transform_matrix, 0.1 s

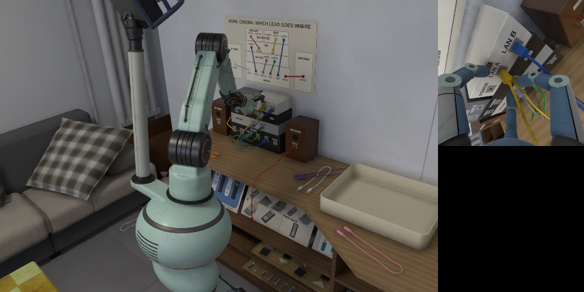R 614 221 235, 82 0 -57, -57 -1 -82, 41, tips 0 -47 140, 16 10 133, -16 10 132. Base. Camera -715 -866 923, 61 65 -45, 70 -71 -7
matrix: 0.003 -0.571 0.821 0.614 -1.000 -0.008 -0.001 0.221 0.007 -0.821 -0.571 0.235; gripper: 0.041; thumb: 0.000 -0.047 0.140; index: 0.016 0.010 0.133; middle: -0.016 0.010 0.132
base: 0.000 0.000 0.000

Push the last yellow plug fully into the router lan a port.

matrix: 0.003 -0.570 0.821 0.614 -1.000 -0.008 -0.001 0.221 0.007 -0.821 -0.570 0.235; gripper: 0.031; index: 0.009 0.006 0.135; middle: -0.009 0.006 0.134
